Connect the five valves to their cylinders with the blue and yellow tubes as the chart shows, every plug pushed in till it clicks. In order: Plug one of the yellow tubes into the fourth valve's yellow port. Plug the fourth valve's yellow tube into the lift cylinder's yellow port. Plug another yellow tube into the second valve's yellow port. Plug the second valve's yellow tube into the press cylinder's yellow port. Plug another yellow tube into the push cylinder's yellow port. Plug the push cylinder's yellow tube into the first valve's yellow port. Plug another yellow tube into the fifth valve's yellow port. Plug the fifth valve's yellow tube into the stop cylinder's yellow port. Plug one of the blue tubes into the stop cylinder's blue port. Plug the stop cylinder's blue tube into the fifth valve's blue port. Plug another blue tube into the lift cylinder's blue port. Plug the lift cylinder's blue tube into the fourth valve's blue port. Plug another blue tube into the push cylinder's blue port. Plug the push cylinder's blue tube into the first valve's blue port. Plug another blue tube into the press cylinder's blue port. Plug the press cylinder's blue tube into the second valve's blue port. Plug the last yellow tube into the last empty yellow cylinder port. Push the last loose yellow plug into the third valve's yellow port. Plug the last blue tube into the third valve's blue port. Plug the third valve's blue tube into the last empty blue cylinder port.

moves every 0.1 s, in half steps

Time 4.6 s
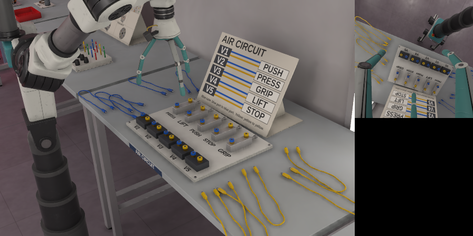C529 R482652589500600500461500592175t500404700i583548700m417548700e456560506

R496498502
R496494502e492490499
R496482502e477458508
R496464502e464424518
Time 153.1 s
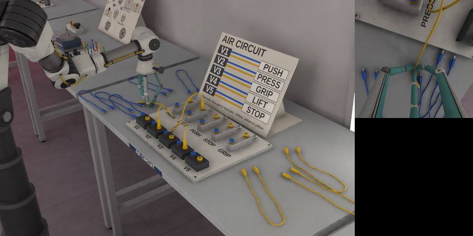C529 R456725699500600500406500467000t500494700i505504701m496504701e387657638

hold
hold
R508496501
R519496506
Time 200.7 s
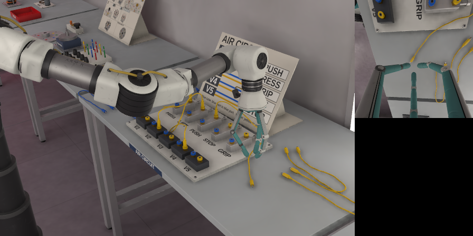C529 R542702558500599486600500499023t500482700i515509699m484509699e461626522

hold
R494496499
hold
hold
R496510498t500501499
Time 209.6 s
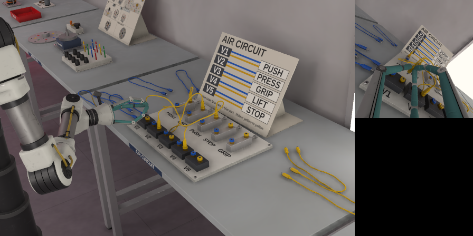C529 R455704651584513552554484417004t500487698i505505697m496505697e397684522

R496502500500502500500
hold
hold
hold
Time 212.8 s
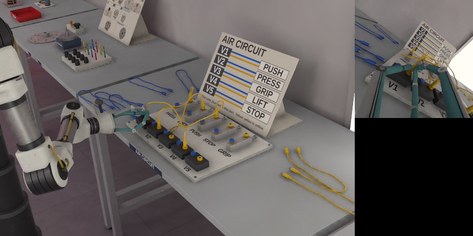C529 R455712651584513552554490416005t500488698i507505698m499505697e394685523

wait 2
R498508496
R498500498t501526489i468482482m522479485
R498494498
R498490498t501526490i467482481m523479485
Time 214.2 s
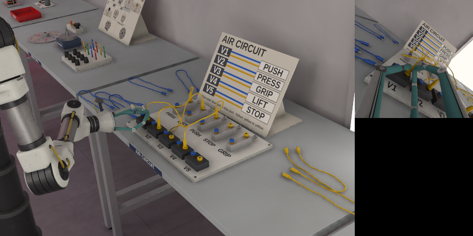C529 R455711650584515552554490416006t500486699i505505698m495505699e395684522

Rt500499500i502501500m499500500
Rt500499499i502501499m499501499
Rt500498499i502501499m499501499
Rt500497499i502501500m498501499
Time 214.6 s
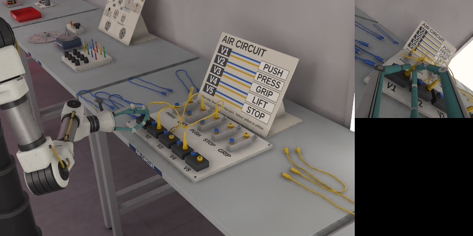C529 R455711650584514552554490416010t500484698i507506697m493506698e395684522

Rt500498500i502501500m498501500
R490498497t500499501i505502502m494502501
R477496487i506502502m493502501
R462480480t500500501i506502502m494502501
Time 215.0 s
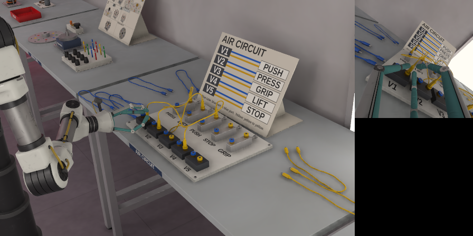C529 R454710649584515552554490416020t500482699i513508699m487509698e394684522

R453456473t500500501m497501501e490494467
R455432473e496494465
R464414478
R472412485
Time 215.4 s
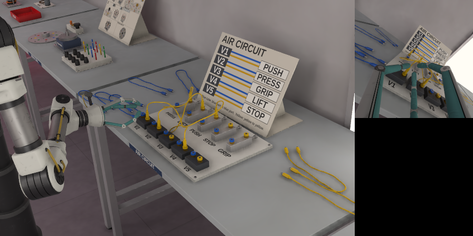C529 R447700645584515552554490416023t500482699i515509699m485509699e393684517

R479416490i501500500
R483428492
R489442495
R491460495
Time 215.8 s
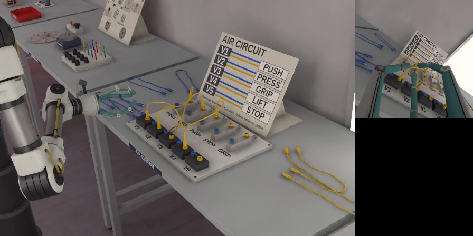C529 R445689644584515552554490416023t500482699i516509699m485509699e393683515

hold
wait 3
R498498502
hold
R500498502
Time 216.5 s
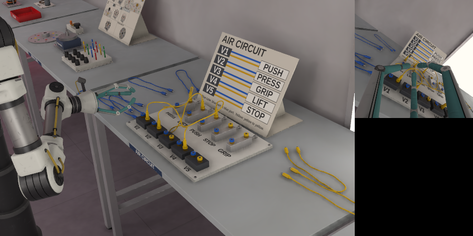C529 R445687643584515552554490416023t500482699i516509699m485509699e393683515

R500498502
hold
hold
R498498502
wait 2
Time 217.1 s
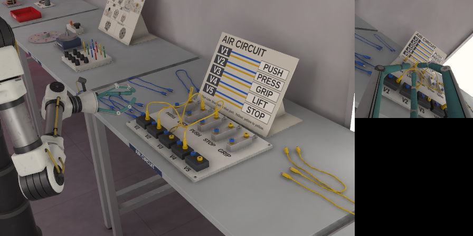C529 R445687644584515552554490416023t500482699i516509699m485509699e393683515

B499498501
B496491506
B493481514
B489471521
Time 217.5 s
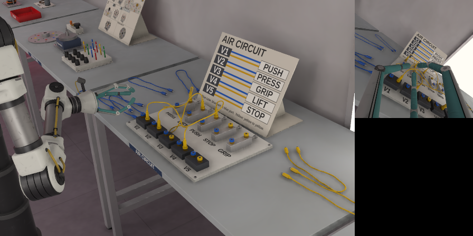C529 R444687643583515554555489417023t500482699i516509699m485509699e396683512

B486462527
B483453533
B481447538
B479442542
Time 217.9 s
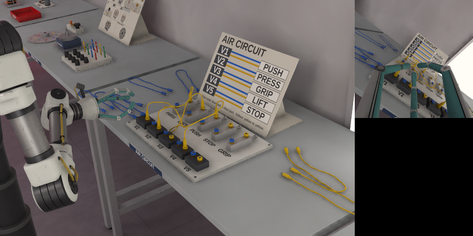C529 R445687633578514561563490423023t500482699i516509699m485509699e409683499

B478439545
B477437546
B477436546
B477437546
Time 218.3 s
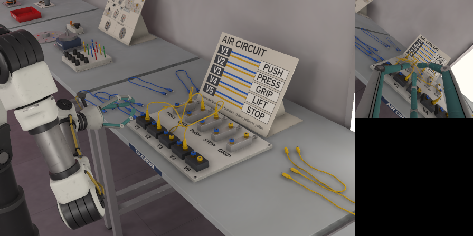C529 R446687620569514571573490432023t500482699i516509699m485509699e428683483

B478440544
B480445540
B482450536
B485458531
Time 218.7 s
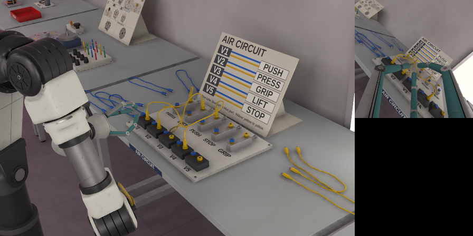C529 R449687609559515579580490441023t500482699i516509699m485509699e447683471

B488466525
B491476518
B494486510
hold
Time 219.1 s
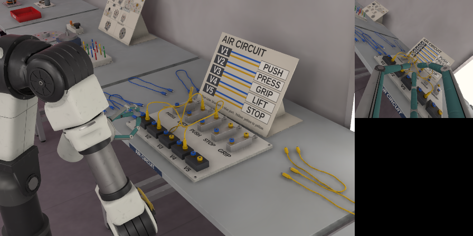C529 R451687604555515582584490446023t500482699i516509699m485509699e456684467

hold
hold
hold
hold
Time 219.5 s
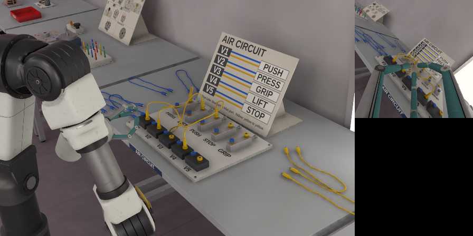C529 R449687605555515582584490446023t500482699i516509699m485509699e456684467

hold
hold
hold
hold
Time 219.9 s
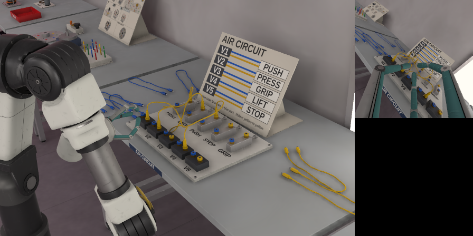C529 R450687604555515582584490446023t500482699i516509699m485509699e457683466

hold
R509498495502506500500
R521496490504512502500
R540496484506522503500
R555494480508530505500
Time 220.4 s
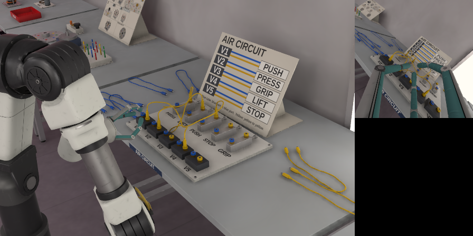C529 R454687603559514580581492442023t500482699i516509699m485509699e455684465

R574494472507538507500
R588494468507544507500
R601492463507546509500
R609492462505548511500e480506518
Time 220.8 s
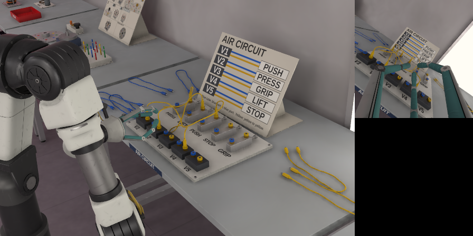C529 R469686597575513565566497425023t500482699i516509699m485509699e450685466

R613490460502548514500e487506525
R615490460500548516500
R615490460500546518500
R615492460498546520500
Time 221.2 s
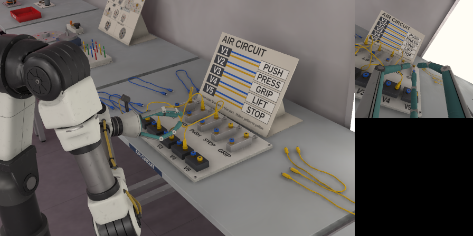C529 R489685589588520544544503410023t500482699i516509699m485509699e447686470

R615492460498544522500
R615492462497544526500e506500553
R613494462499542528500e514496558
R611494464499540530500e517494562
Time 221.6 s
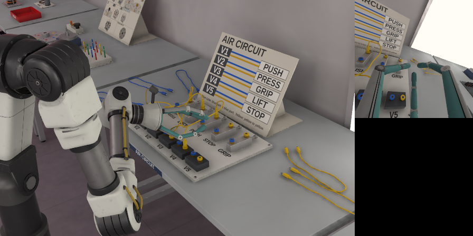C529 R508685582592532521520506402023t500482699i516509699m485509699e448687478

R606496466498538532500e519492564
R604496465500538532500e518490570
R600496467502536534500e499492580
R596498468504536535500e478492594
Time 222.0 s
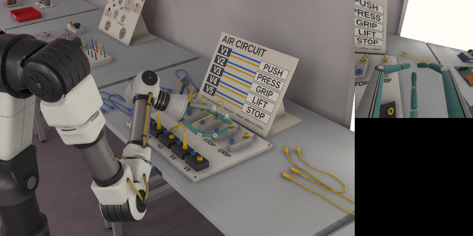C529 R526686575587549501497508400023t500482699i516509699m485509699e450685490

R590500470504534537500e464486607
R586502471504532537500e463478619
R581502473506530537500e472466624
R578504472508530537500e495458618
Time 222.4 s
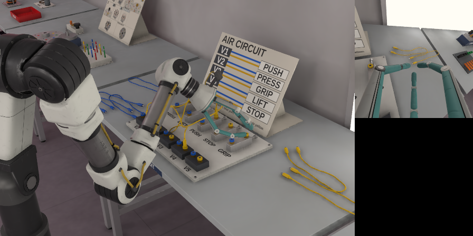C529 R540688569574566487477508403023t500482699i516509699m485509699e444682508

R573506474510530537500e512448614
R569508475512530538500e531444604
R565508477514528538500e537436601
R561510477516526536500e548432590
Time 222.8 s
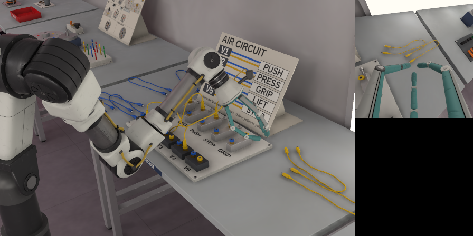C529 R551691564555581481459506409023t500482699i516509699m485509699e448673526

R559508478518526536500e551424586
R553510480518526536500e560422575
R548512481520526536500e563418569
R544514481520524536500e570418554
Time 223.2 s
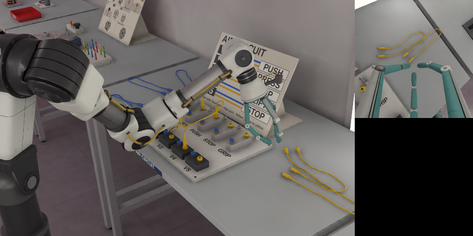C529 R559693562536592483446505416023t500482699i516509699m485509699e456661539

R542514483522524535500e573416548
R538514484524524535500e579420531
R532516485525524533500e581432513
R528516485525522531500e581444497
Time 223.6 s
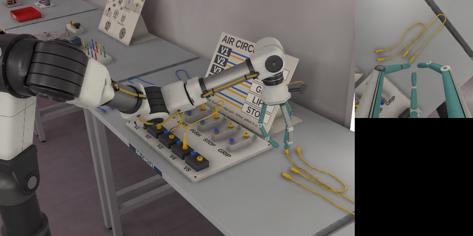C529 R565698559512599493433503426023t500482699i516509699m485509699e468648546

R522516486523520527500e571448494
R517514488521518525500e561448497
R511510491518514520500e551456496
R509508493516512516500
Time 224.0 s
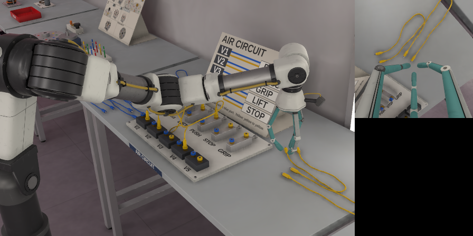C529 R568701558497600504425501434023t500482699i516509699m485509699e478640545

R505506494513510511500
R502504496509508507500
R500500498506504505500
hold
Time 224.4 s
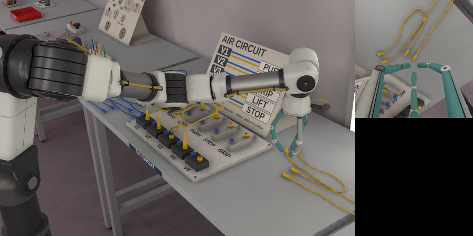C529 R569702558492599511422500437023t500482699i516509699m485509699e482638544

hold
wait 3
R496496498
R496496496
hold
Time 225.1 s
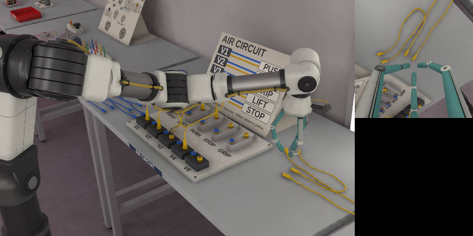C529 R569702558491599511422500437023t500482699i516509699m485509699e482638544

hold
hold
R496510498t500503500i498499500m502498500
R496526498t500503499i496498499m504497499
R496548498500502500500t500512496i485492495m515491495
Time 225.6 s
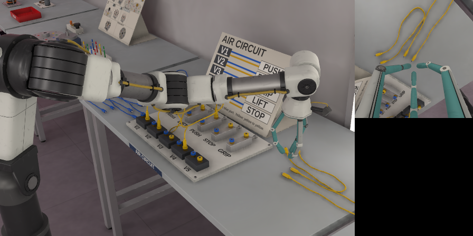C529 R569705558491599511422500437016t500485699i513507699m488507699e482639543

R496562498t500501500i499500500m501500500
R496570498500504500500t500508498i491494497m510494497
R496572498t500495502i506503503m493504503
R496568498
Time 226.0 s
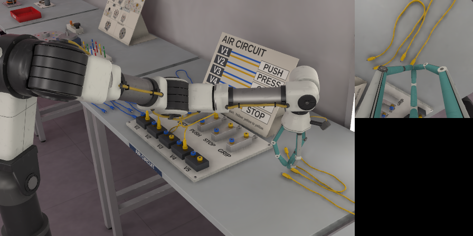C529 R569715557491599511421500439002t500491697i506503697m495503697e482642541

R496560498t500494502
R496548498
R496540498i501501500
R496530498
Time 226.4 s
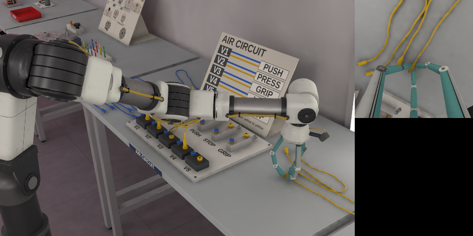C529 R569725557491599511421500439016t500486699i512507699m488507700e482644539

R496520500
hold
hold
Ri502500502
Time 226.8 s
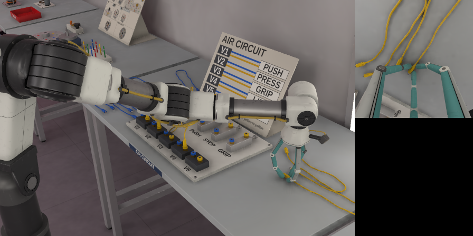C529 R569726557492599511421500439016t500485699i511507698m487507700e483645538

R494506501500500500500t500502500i501500502m503498500
Rt500505500i499498501m505497500
Rt500500501i498498501m501499500
Rt500499500
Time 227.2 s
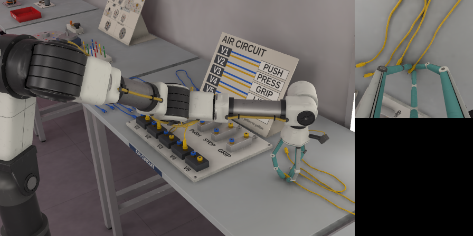C529 R569726557492599511420500439013t500486700i510507699m489507700e483645538

R494506501t500510496i491493496m514491494
Rt500521492i479487490m527483487
Rt500530487i470482483m534479481
Ri472482484m526478484
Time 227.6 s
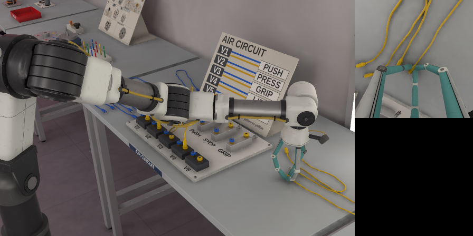C529 R569726557492599511420500439005t500488698i506505697m497506697e482645538

Rt500528488i473482485m524478485
Ri472482485m528479483
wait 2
R494488499
R494470499
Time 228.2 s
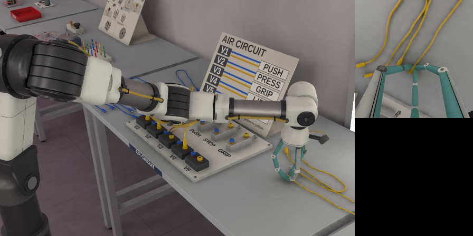C529 R569726557492599511421500439005t500489698i506505697m498506697e482645538

R494440499
R496416498498500498500t500520492i480487490m519484489
R496410498491494491500t500519493i482488491m518485490e492486517
R498418496482486482500t500520493i480487490m519484489
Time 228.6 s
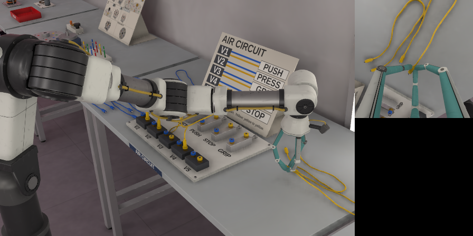C529 R569718557492599511421500439005t500488698i506505697m498507697e480643542

R500426496477478475500t500521492
R500428496473476471500t500519493i481487491m518484490
R502428496473474467500
R502424498474474465500t500521492i480487490m520484489
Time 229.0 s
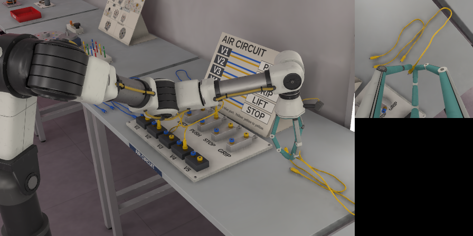C529 R570704555508600496430503429005t500488698i506505697m498506697e473645545

R502422498476474463500t500520493i481488491m518485490
R502420500476474463500
R502418500478474463500t500519493
R500416502478474463500
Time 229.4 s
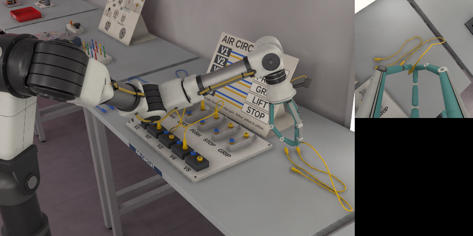C529 R573692555530594486442506419005t500488698i506505697m498507697e463649548

R500412504480474462500
R498412504482474460500
R495410506484474460500
R495410506484474460500
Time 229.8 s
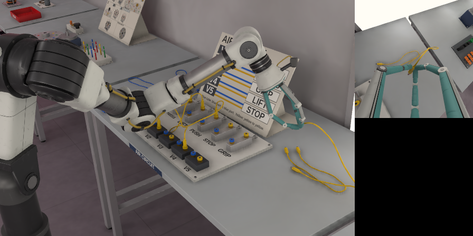C529 R575677555552584483456508410005t500488698i506505697m498507697e455654547

R491410509486474460500
R489410509489472458500e467542470
R485412510490472459500e466546464
R479416512492470459500e468548458
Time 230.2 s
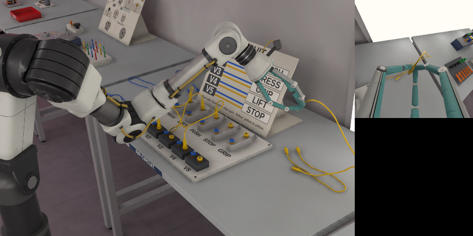C529 R575662557571569487473510404005t500488698i506505697m498507697e448661543

R472420513492470459500
R466426514494470461500
R456436515496468461500
R446446516498468462500
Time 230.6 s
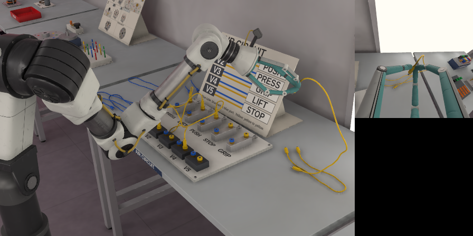C529 R571649560586551498492510401005t500488698i506505697m498507697e442669535

R432460517498466462500t500521492i479486489m519483489e452566402
R418476517500464462500e462574369
R401496519502462464500t500524490i476485487m523482486e453574346
R387516518502462468500t500526489i473483485m526480484e442568331
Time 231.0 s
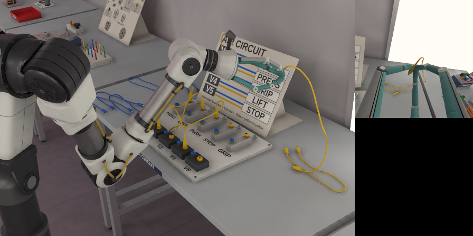C529 R560643565593532516514509401005t500488698i506505697m498507697e434680517

R375534518501462470500t500527488i471482484m527479483e446556311
R369548520501462474500e443542305
R369562518500462478500t500527489e438524312
R373572516500462480500e431506327
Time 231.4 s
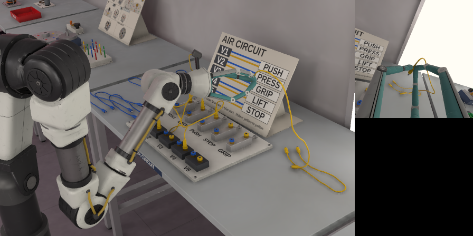C529 R540649569592517535535505406003t500490697i505505697m498507697e423688487

R378580515500464484500t500520493i479486489m521482488e431492339
R382584513498464486500t500514496i485489493m515486492e455482342
R386590510495464487500t500509498i492493496m508490495e479474347
R392598508493464489500t500504499i498497499m501494498e492470358
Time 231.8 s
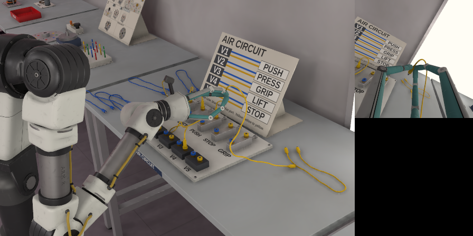C529 R523660573586511551551501414004t500490698i506505697m498507698e413686462

R401606505491464491500t500506499m502494498e515468365
R411610504489462491500t500507498i496496498m504493498e542466374
R432612500485464492500t500509497i494495497m506492497e581466382
R452612497483466494500t500511497i492494497m508491496e604466399
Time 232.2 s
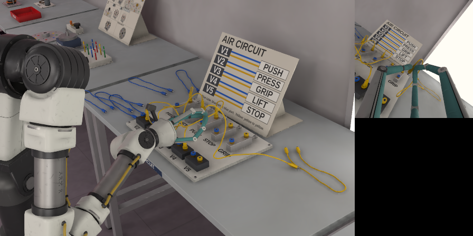C529 R505680575573509568569492428005t500489699i506505697m496506698e416681442

R474606497486476496500t500512496i491493496m509490495e582476435
R488598499490486499500t500512496i489492496m511489495e533488473
R494584499t500513495i488492494m512488493e492500501
R494570501t500514495i487491494m513488493e474504513
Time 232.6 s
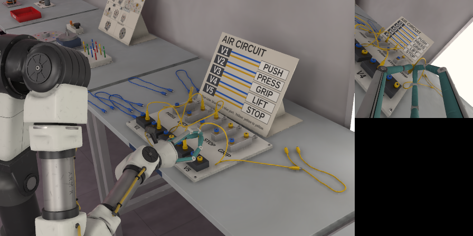C529 R502697575565513575576487436004t500489699i506505698m497506698e424678435

R494552501t500515495i486490493m515487492
R496538502t500516494i485489492m516486491
R498522500t500517494i483489491m517485490
Rt500518493i482488490m518484489
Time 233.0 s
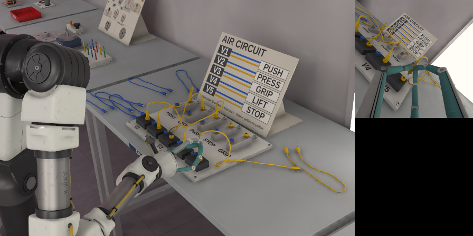C529 R501704575565513575576487436004t500490698i506505698m497507698e419679437

Ri481487490m519483489
hold
hold
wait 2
R500498504
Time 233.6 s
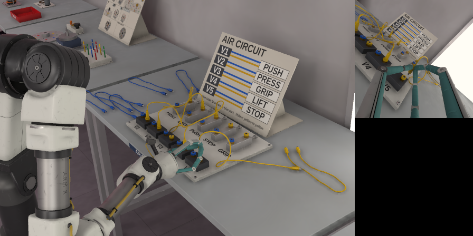C529 R501705575565513575576487436004t500490698i506505698m497507698e419679437

hold
hold
R500498502
Ri480488490
